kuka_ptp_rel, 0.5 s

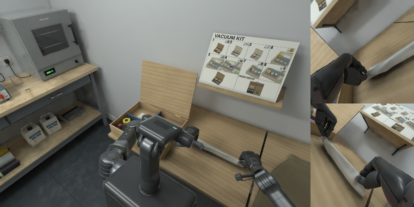R joints 82 75 -83 120 46 -21 39, 534 -229 79, 42 26 -87, 74 45 50, 0, tips 15 37 125, 19 51 126, 3 49 125, -13 47 122, -28 49 109. L joints 79 26 -74 118 21 -96 77, 535 42 78, 32 0 -95, -95 0 -32, 0, tips 16 -37 125, 22 -51 126, 3 -50 126, -12 -47 122, -28 -49 109. Torso joints 188. Base. Camera -154 -212 903, 63 50 -60, 59 -81 -6

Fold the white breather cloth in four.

R: PTP_REL {A1 -0.87, A2 -2.07, A3 1.80, A4 6.20, A5 -4.89, A6 -19.47, A7 11.21}
L: PTP_REL {A1 -2.25, A2 -0.08, A3 1.08, A4 1.50, A5 4.64, A6 -2.76, A7 0.32}
